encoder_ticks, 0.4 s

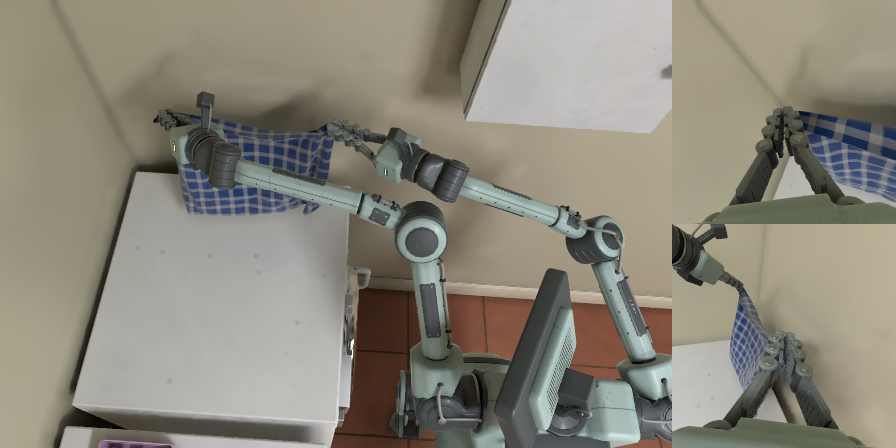R joints 111 -20 -67 62 -125 43 43, 530 441 1228, 51 85 -15, 86 -52 0, 2. L joints 141 9 94 70 89 47 103, 531 770 1226, 68 61 -40, 53 -79 -31, 2. Torso joints 250. Camera -124 434 2070, 47 0 -88, 6 -100 3
3312,1822,1285,2757,625,2532,2532,2,3655,2152,3122,2848,3059,2585,3221,2,250

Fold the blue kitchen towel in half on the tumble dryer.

3290,1795,1278,2641,562,2432,2525,1,3574,2151,3125,2756,3077,2503,3333,0,250
